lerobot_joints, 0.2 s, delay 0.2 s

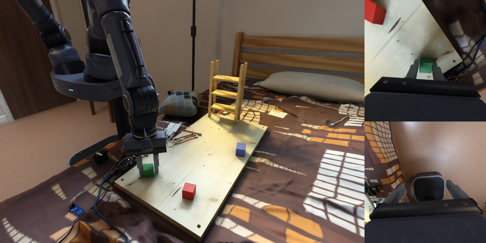R joints -44 41 -14 88 -8 64 37, 445 23 304, 0 0 -100, 0 -100 0, 110. L joints 53 46 -18 86 7 31 -25, 269 615 36, 0 0 -100, 69 -72 0, 34. Torso joints 405. Camera 578 958 425, -73 -51 -45, -57 82 -1
{"right_j1.pos": -43.9, "right_j2.pos": 40.8, "right_j3.pos": -14.4, "right_j4.pos": 87.7, "right_j5.pos": -8.5, "right_j6.pos": 63.5, "right_j7.pos": 36.6, "right_grip.pos": 100, "left_j1.pos": 52.6, "left_j2.pos": 46.2, "left_j3.pos": -17.6, "left_j4.pos": 85.9, "left_j5.pos": 6.9, "left_j6.pos": 31.3, "left_j7.pos": -24.7, "left_grip.pos": 31, "t1.pos": 405.0}

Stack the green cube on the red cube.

{"right_j1.pos": -43.9, "right_j2.pos": 40.8, "right_j3.pos": -14.4, "right_j4.pos": 87.7, "right_j5.pos": -8.5, "right_j6.pos": 63.5, "right_j7.pos": 36.6, "right_grip.pos": 100, "left_j1.pos": 52.7, "left_j2.pos": 46.2, "left_j3.pos": -17.4, "left_j4.pos": 85.9, "left_j5.pos": 7.0, "left_j6.pos": 31.2, "left_j7.pos": -24.8, "left_grip.pos": 24, "t1.pos": 405.0}
